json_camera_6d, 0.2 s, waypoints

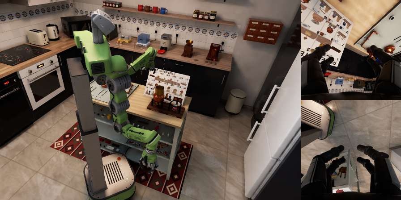R -16 431 1192, -12 85 51, 78 40 -48, 31, tips 18 -24 147, 18 23 146, -18 24 147, -18 -24 146. L -28 -270 1793, -15 51 85, -97 9 -23, 98, tips 19 55 147, 18 -59 147, -18 -55 147, -18 55 147. Base. Camera 1109, 6 -82 -58
{"right": {"position": [-0.016, 0.431, 1.192], "rotation": [0.615, -0.339, 0.712, 0.780, 0.398, -0.483], "gripper": 0.031, "thumb": [0.018, -0.024, 0.147], "index": [0.018, 0.023, 0.146], "middle": [-0.018, 0.024, 0.147], "ring": [-0.018, -0.024, 0.146]}, "left": {"position": [-0.028, -0.270, 1.793], "rotation": [0.191, 0.854, -0.484, -0.970, 0.088, -0.227], "gripper": 0.098, "thumb": [0.019, 0.055, 0.147], "index": [0.018, -0.059, 0.147], "middle": [-0.018, -0.055, 0.147], "ring": [-0.018, 0.055, 0.147]}, "base": [0.000, 0.000, 0.000]}

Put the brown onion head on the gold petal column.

{"right": {"position": [-0.016, 0.431, 1.192], "rotation": [0.614, -0.338, 0.713, 0.780, 0.397, -0.484], "gripper": 0.031, "thumb": [0.018, -0.023, 0.147], "index": [0.018, 0.023, 0.146], "middle": [-0.018, 0.024, 0.147], "ring": [-0.018, -0.024, 0.146]}, "left": {"position": [-0.079, -0.294, 1.828], "rotation": [0.196, 0.833, -0.518, -0.969, 0.085, -0.231], "gripper": 0.103, "thumb": [0.019, 0.059, 0.147], "index": [0.018, -0.061, 0.147], "middle": [-0.018, -0.059, 0.147], "ring": [-0.018, 0.059, 0.147]}, "base": [0.000, 0.000, 0.000]}
